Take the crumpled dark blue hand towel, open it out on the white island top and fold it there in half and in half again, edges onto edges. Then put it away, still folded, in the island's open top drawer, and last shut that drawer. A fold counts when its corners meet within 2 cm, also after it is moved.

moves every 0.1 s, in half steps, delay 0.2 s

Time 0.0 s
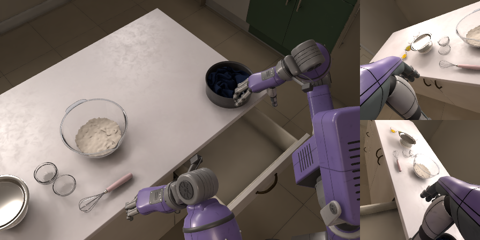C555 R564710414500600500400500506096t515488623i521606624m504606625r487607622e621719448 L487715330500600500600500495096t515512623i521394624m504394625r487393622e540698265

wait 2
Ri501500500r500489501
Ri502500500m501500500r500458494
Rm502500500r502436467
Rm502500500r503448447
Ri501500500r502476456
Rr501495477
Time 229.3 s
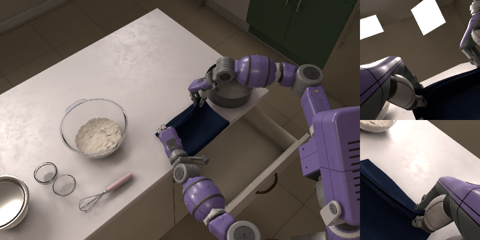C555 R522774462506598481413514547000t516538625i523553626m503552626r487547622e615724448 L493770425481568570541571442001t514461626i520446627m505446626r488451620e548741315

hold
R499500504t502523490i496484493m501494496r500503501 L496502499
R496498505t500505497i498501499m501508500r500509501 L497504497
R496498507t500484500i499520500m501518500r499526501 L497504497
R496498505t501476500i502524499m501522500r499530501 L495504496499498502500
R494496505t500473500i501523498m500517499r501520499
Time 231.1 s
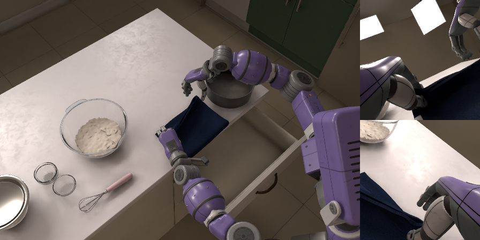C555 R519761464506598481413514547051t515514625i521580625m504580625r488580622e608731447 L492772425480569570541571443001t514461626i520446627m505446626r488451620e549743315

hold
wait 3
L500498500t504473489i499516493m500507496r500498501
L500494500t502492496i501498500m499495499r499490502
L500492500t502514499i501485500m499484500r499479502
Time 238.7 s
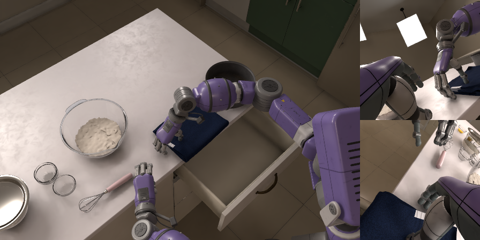C555 R496779416513599511424517437060t515509624i521585625m504583625r488584622e579730438 L479764377503568573520571433045t515483624i521423625m504423625r487422621e535727285

R508508507504500493500t500504500i500495500m500495500r500495500e501492498
R508508507506500494500t500504500i500495500m500495500r500495500
R506508506506500494500t500504500i500495500m500495500r500495500
R506508506506500494500t500504500i500495500m500495500r500495500
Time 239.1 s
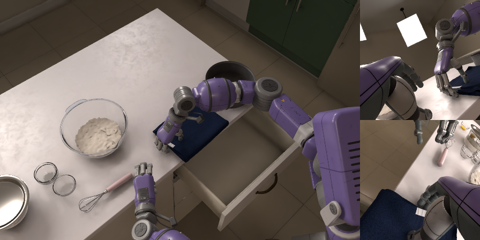C555 R497779417516598513424520438050t515514624i521581625m504577625r488578622e579729438 L478764377503568573520571433045t515483624i521423625m504423625r487422621e535727285

R508508507507500492500t500504500m500495500r500495500
R508508507507500492500t500504500i500495500m500495500r500495500
R506508506507500490500t500504500m500495500r500495500
R506508506507500490500t500504500i500496501m500495500r500495500
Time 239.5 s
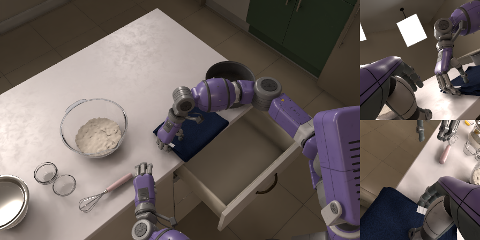C555 R498779418519597516425525439040t515518624i521576625m504571625r488572622e578728437 L479764377503568573520571433045t515483624i521423625m504423625r487422621e535727286

R506508506510500488500t500505500i500497501m500495500r500495500
R506508506510500488500t500505500i500497501m500495500r500495500
R506510506511500487500t500505500i500496500m500495500r500495500
R506508506510500488500t500505500i500496500m500495500r500495500
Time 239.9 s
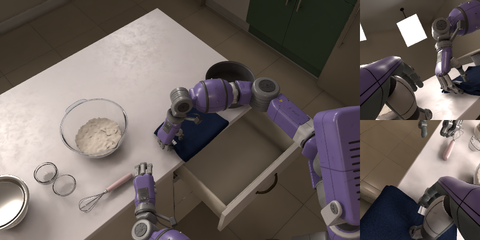C555 R499779419525595521427532440030t515523625i521569625m504566625r488566622e576727436 L479764377503568573520571433045t515483624i521423625m504423625r487422621e535727286

R506506508507500490500t500505500i500497501m500495500r500495500
R506504506t500506500i500498501m500495500r500495500
R503504503t500506500i500497501m500494500r500495500
Rt500507499i500496500m500494499r500495500
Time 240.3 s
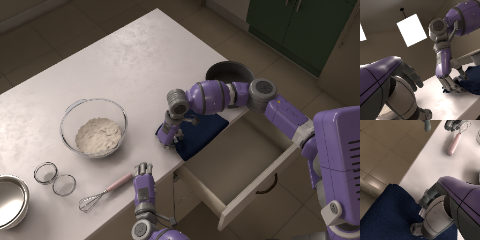C555 R500779420531592525429540442020t515527625i521563625m504561626r488560622e573727434 L478764377503568573520571433045t515483624i521423625m504423625r487422621e535727286

Rt500508499i500495500m500493499r500494500
Rt500504499i500495500m500493499r500494500
Ri500495500r500494500
Ri500495500r500494499
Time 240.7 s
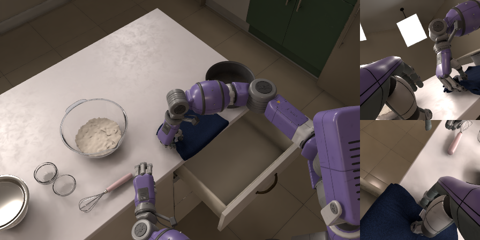C555 R501779420531592526429540442013t515529625i521559625m504556626r488554622e573727434 L478764377503568573520571433045t515483624i521423625m504423625r487422621e535727286

Ri500494500m500499499r500495499
Ri500494500
Ri500493499
Rt500512497m500496498
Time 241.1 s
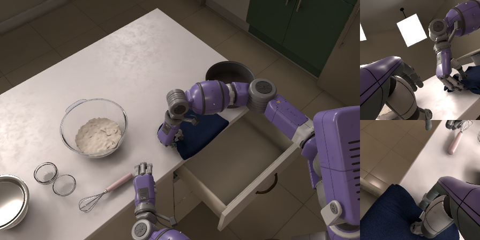C555 R501779420531591526430541442011t515528625i521554626m504554626r487549622e573727434 L478764377503568573520571433045t515483624i521423625m504423625r487422621e535727286

Rt502526492i499487495m500492497
Rt504538485i498481491m501489495
Rt504540482i498479489m501489494
Rm501489494
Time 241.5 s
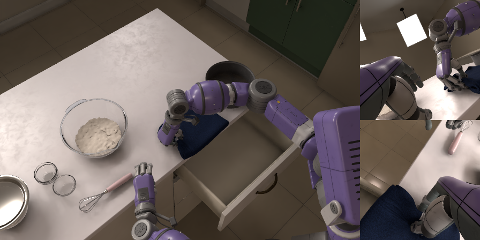C555 R501780420531591526430541442007t515529625i521551626m504552625r487548622e573727434 L478764378503568573520571433045t515483624i521423625m504423625r487422621e535727286

hold
Rm501489495
Rt504538483i498478490
hold
R502494501i498477489m502488494
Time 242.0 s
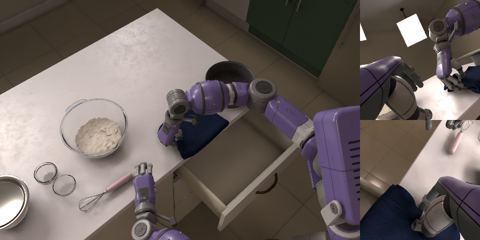C555 R501779420532591526430541442004t515532625i521551626m503552625r487548622e573727434 L478764378503568573520571433045t515483624i521423625m504423625r487422621e535727286

R505480504499500502500t504540482
R508464507496500505500m500488494
R512454508493500508500t504540482
R515446511490500512500
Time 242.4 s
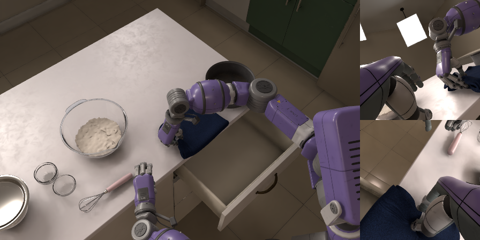C555 R501778420531592526429540442004t516531625i521550626m508551625r487548622e574726435 L478764378503568573520571433045t515483624i521423625m504423625r487422621e535727286

R515442513489500513500i497477488m502488494
R513450512490500512500
R506474506
hold
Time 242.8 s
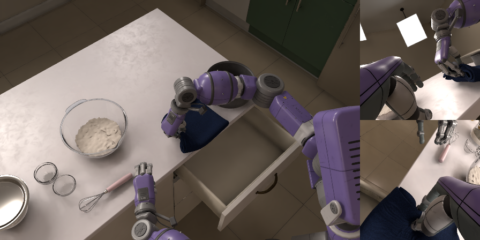C555 R504767422524595520427531440003t515532625i521551626m502550625r487548622e580724439 L478764378503568573520571433045t515483624i521423625m504423625r487422621e535727286

R498500499500500500500
hold
hold
hold
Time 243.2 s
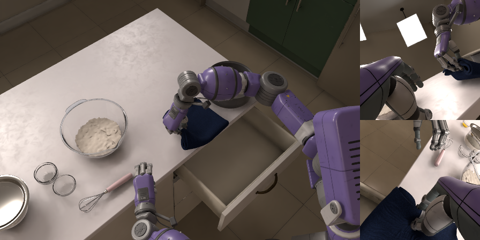C555 R504764423521596518426528439003t516533625i522551626m503551626r487548622e582723439 L478764378503568573520571433045t515483624i521423625m504423625r487422621e535727286

hold
R507478504497500503500
R515458511493500508500
R520446517490500512500
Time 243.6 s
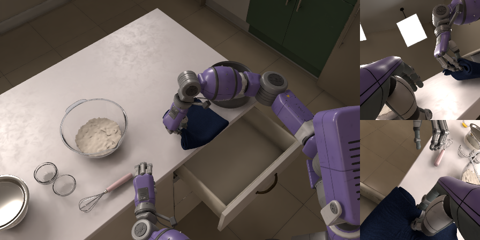C555 R504764423521596518426528439003t516533625i522551626m503551626r487548622e582723439 L478764378503568573520571432045t515483624i521423625m504423625r487422621e535727286

R518446516491500510500
R518446516491500510500
R516450516493500508500i496476488e524484510 Le498500499
R512468510496500505500
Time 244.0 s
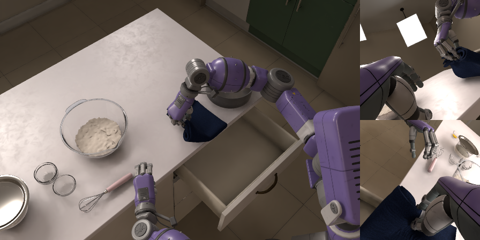C555 R508753426514598512424518437003t516533625i522551626m503551626r487548622e587722442 L478764378503568573520571433045t515483624i521423625m504423625r487422621e535727286

hold
hold
hold
hold
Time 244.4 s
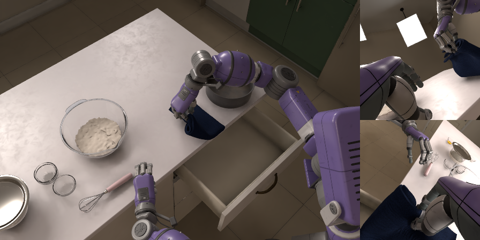C555 R510748427511599509424514437003t516533625i522552626m503551626r487548622e590720443 L478764378503568573520571433045t515483624i521423625m504423625r487422621e535726285

hold
hold
hold
hold
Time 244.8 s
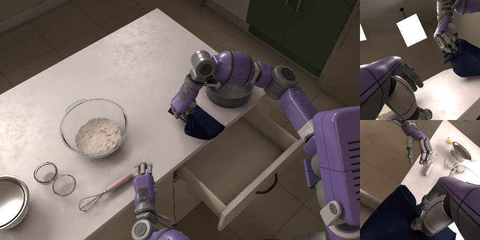C555 R510748427511599509424514437003t516533625i522552626m503551626r487548622e590720443 L478764378503568573520571433045t515483624i521423625m504423625r487422621e535727285

hold
hold
hold
hold
hold
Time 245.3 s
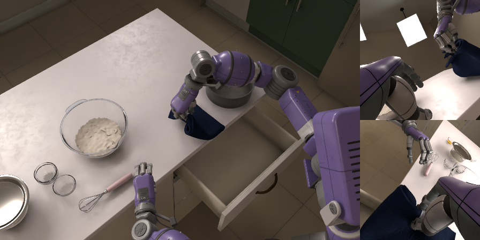C555 R510748427511599509424514437003t516533625i522552626m503551626r487547622e590720443 L478764378503568573520571432045t515483624i521423625m504423625r487422621e535727285

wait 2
R500498500 L500498500
R500488500499500502500e498502499 L500488500e501492503
R500474500e494498498 L500474500e505482504
R500462500e493486496 L500460500e508470507
R500450500e492472493 L500450500e510460509
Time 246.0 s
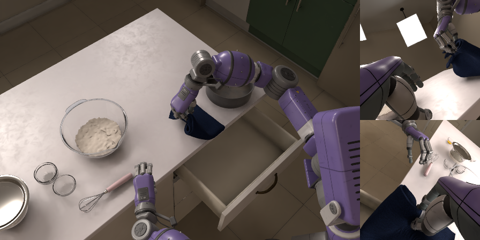C555 R510747427510599509424514437003t516533625i522552626m503551626r487547622e590720443 L478763378503569573520571432045t515483624i521423625m504423625r487422621e535726285

R500440500e490466493 L500438500499502502500e510454509
R502444501501500503500e492470493 L500442500e510456507
R500454500e494474494 L500454500e510466507
R500464500e497474495 L500464500e512474510
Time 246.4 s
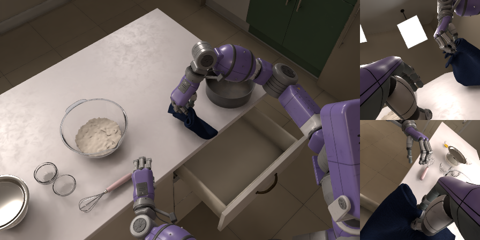C555 R510737428510599509424513437003t516533625i522552626m503551626r487547622e588715442 L478753378503569573519571432045t515483624i521423625m504423625r487422621e537718287

R500466500e498470493 L500468500e514476515
R501464498e500468494 L500464500e517476520
R502462501e498466493 L500462500e519478525
R502460501e499468491 L500450500501498503500e519470519
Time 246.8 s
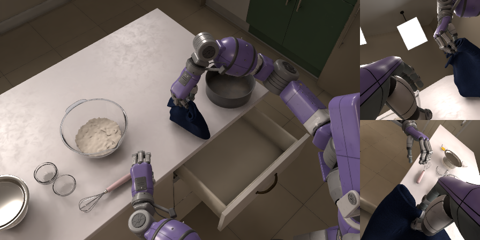C555 R510728428509599509424513437003t516533625i522552626m503551626r487547622e587709440 L478744378503569573519571432045t515483624i521423625m504423625r487422621e539712289

R500460500e499464489 L504430501500500506500e519452512
R500460500e499462489 L506406500501500511500e516430501
R500462500e500462487 L509396499500500513500e519422500
R501460498e500462485 L511380497500500515500e522414496
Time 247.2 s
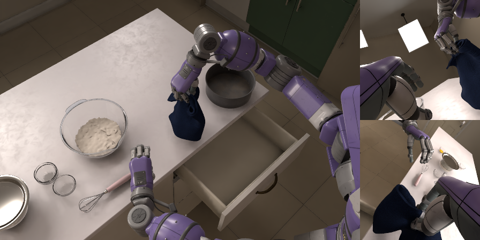C555 R510720428509599509423513437003t516533625i522552626m503551626r487547622e587702439 L478733378501568573518572433045t515483624i521423625m504423625r487422621e543705293

R500464500e499464483 L517376499500500515500e526412498
R500470500e498464479 L517378499502500515500e532420506
R498482499501500498500e499468477 L517404499500500513500e542462539
R496500499e494488479 L510448501499500508500e531488535
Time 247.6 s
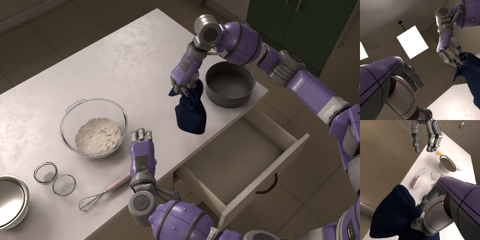C555 R510711428509599509423513437003t516533625i522552626m503551626r487547622e587694436 L481709377494568573510573433045t515483624i521423625m504423625r487422621e547687292

R496508501499500497500e492502487
Le496504499
L497490501502500501500
L501488498
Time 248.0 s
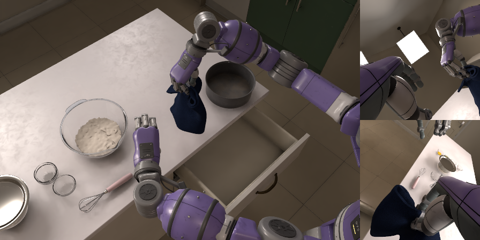C555 R510711428511599509424514437003t516533625i522552626m503551626r487547622e586691432 L483697377490568573506574433045t515483624i521423625m504423625r487422621e553682298

hold
hold
hold
R500498500
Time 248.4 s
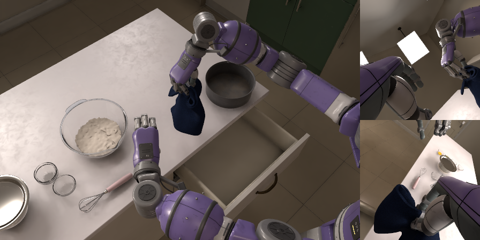C555 R510710427511599509424514437003t516533625i522552626m503551626r487547621e585691432 L483696377490567573506574433045t515483624i521423625m504423625r487422621e552681296

hold
hold
hold
hold
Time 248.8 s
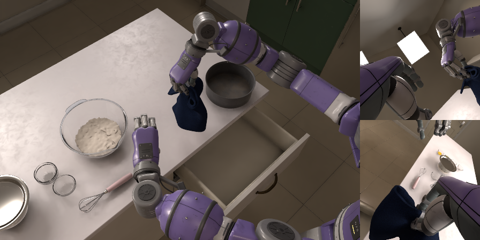C555 R509710428510599509424514437003t516533625i522552626m503551626r487547621e586691432 L483696377490567573506574433045t515483624i521423625m504423625r487422621e552681296

hold
hold
hold
hold
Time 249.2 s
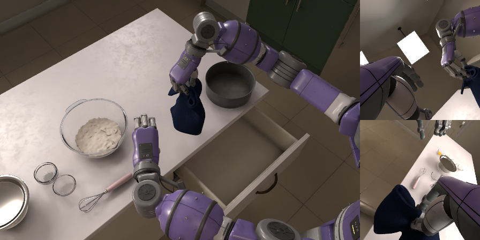C555 R509710428510599509424514437003t516533625i522552626m503551626r487547621e586691432 L483696377490567573506574433045t515483624i521423625m504423625r487422621e552681296

hold
hold
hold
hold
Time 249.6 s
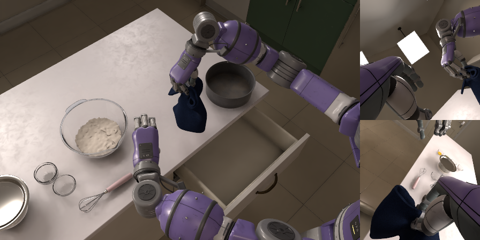C555 R509710428510599509424514437003t516533625i522552626m503551626r487547621e586691432 L483696377490567573506574433045t515483624i521423625m504423625r487422621e552681296

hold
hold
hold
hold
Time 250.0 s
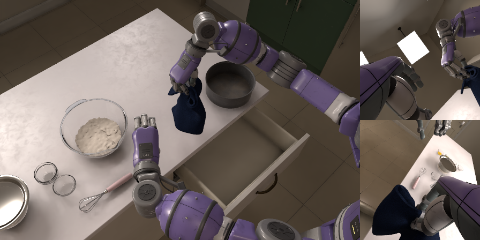C555 R509710428510599509424514437003t516533625i522552626m503551626r487547621e586691432 L483696377490567573506574433045t515483624i521423625m504423625r487422621e552681296

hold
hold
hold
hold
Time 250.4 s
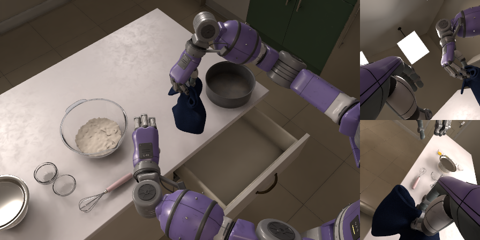C555 R509710428510599509424514437003t516533625i522552626m503551626r487547621e586691432 L483696377490567573506574433045t515483624i521423625m504423625r487422621e552681296

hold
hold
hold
R514502494 L506514495499500497500
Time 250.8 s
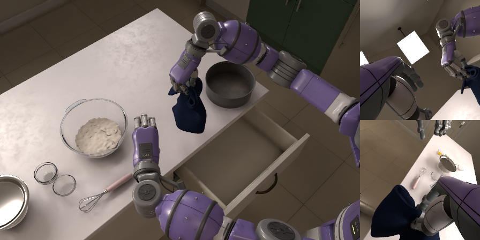C555 R509710428510599509424514437003t516533625i522552626m503551626r487547621e586691432 L483696377490567573506574433045t515483624i521423625m504423625r487422621e552681296

R530504486499498502500 L511526491497500495500
R537504482 L516532488497498495500
R539504483497496503500 L518534489497498495500
R552508481494496505500 L521544486498498493500
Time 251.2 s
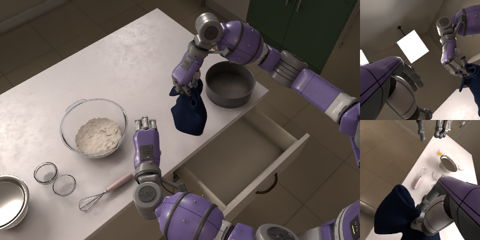C555 R512711426510599509424513436003t516533625i522552626m503551626r487547621e589693434 L483698376491568573507573433045t515483624i521423625m504423625r487422621e551678291

R565512479494496505500 L526558483497498489500
R576514478494494505500 L531566481495498488500
R580514479494494505500 L532566479495498488500
R580518485494494505500 L529564480495498488500
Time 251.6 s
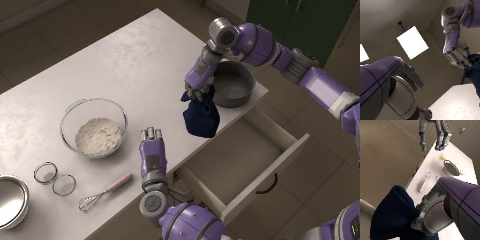C555 R522713422506600507425509434003t516533625i522552626m503551626r487547621e600696440 L488708374493570572512572431045t515483624i521423625m504423625r487422621e550677281

R582520492495492503500 L527564481495498488500
R587524498495492503500 L526568483493498489500
R589526503495492503500e621382502 L526566485492498491500
R590530514495494503500 L525568487490500493500
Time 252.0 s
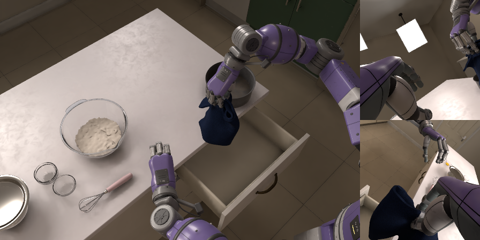C555 R539716419503600504428505430003t516533625i522552626m503551626r487547621e621690447 L494722369498572569520568430045t515483624i521423625m504423625r487422621e549680273

R589536524495494503500 L522570490488502492500
R584542533497494503500 L521570494487502494500
R580544538497494501500 L520572498485502495500
R573548540497494501500 L518570497482502496500
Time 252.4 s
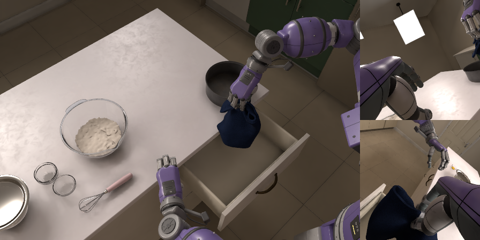C555 R557723420501600502432502427003t516534625i522552626m503551626r487547621e644668445 L499736366502577564524562425045t515483624i521423625m504423625r487422621e549684271

R565552539 L515570498482504496500
R554554540500496500500 L515572500482504496500
R545556537501496498500 L514570502482504498500
R538560533501496498500 L516572503480504498500
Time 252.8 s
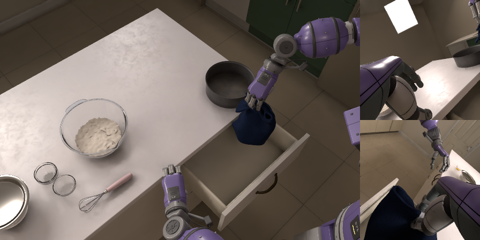C555 R572733428499600500435499424003t516534625i522552626m503551626r487547621e656663441 L503751366506583555524552418045t515483624i521423625m504423625r487422621e549688274

R531562527 L514570502482504498500
R524562522500498500500 L516574503482506498500e508536534
R515558513500498500500 L514570502482506498500e509542530
R508548509 L512558502484504497500e509538524
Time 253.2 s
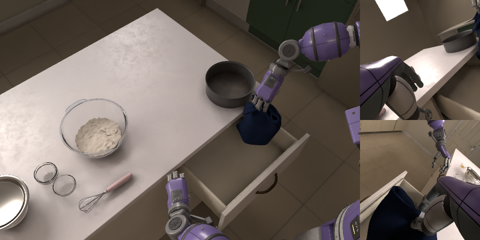C555 R581745435500600500436500423003t517534625i522552626m503551626r487547621e658665441 L507766366509590543522541411045t515483624i521423625m504423625r487422621e550693281

R506538506 L508544501488502498500e509530518
R505530504500498500500 L506536500490502499500e510524516
R504528501 L508534501492502499500e509522518
R502518501 L506522502494500500500e507514513
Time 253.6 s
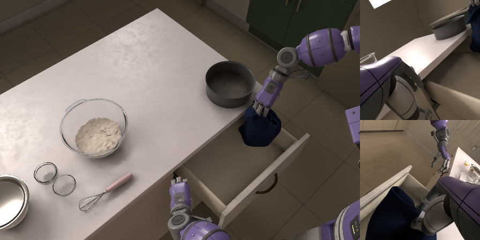C555 R583755437500600500437500422003t517534625i522552626m503551626r487547621e656669442 L509778365512594533520530407045t515483624i521423625m504423625r487422621e552701287

Le503504503
R500500500 L500500500
hold
hold
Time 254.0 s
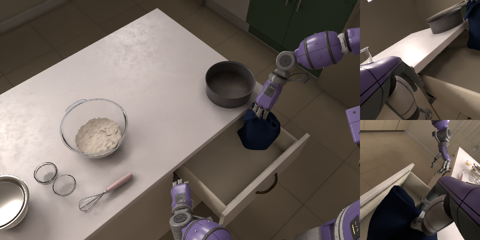C555 R584759438499600500438500422003t517534625i522552626m503551626r487547621e655670443 L510783366512595529519526405045t515483624i521423625m504423625r487422621e553704289

hold
hold
hold
hold
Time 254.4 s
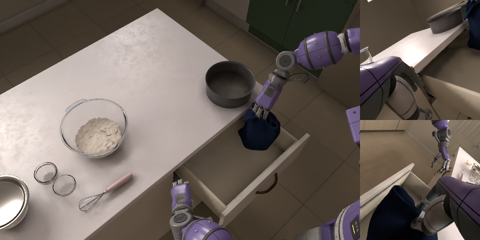C555 R584759438499600500438500422003t517534625i522552626m503551626r487547621e655670443 L510783365512595529520526405045t515483624i521423625m504423625r487422621e553704289

hold
hold
hold
hold
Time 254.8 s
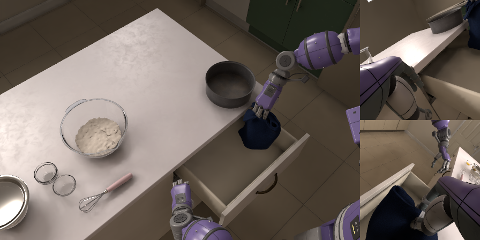C555 R584759438499600500438500422003t517534625i522552626m503551626r487547621e655670443 L510783365512595529520526405045t515483624i521423625m504423625r487422621e553704289

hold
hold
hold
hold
